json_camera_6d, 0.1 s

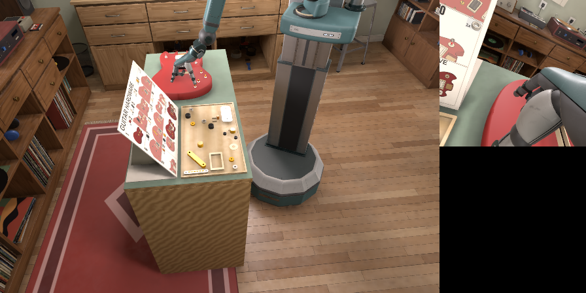R -175 -309 1373, -4 86 52, -98 -13 15, 69, tips 15 -12 123, 15 100 125, 6 44 74. Base. Camera 1728, -2 -69 -72
{"arm": {"position": [-0.175, -0.309, 1.373], "rotation": [-0.197, 0.501, -0.843, -0.980, -0.131, 0.151], "gripper": 0.069, "thumb": [0.015, -0.012, 0.123], "index": [0.015, 0.100, 0.125], "middle": [0.006, 0.044, 0.074]}, "base": [0.000, 0.000, 0.000]}

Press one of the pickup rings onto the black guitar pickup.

{"arm": {"position": [-0.180, -0.339, 1.401], "rotation": [-0.114, 0.617, -0.779, -0.994, -0.067, 0.092], "gripper": 0.069, "thumb": [0.016, -0.012, 0.123], "index": [0.015, 0.105, 0.124], "middle": [0.006, 0.044, 0.074]}, "base": [0.000, 0.000, 0.000]}
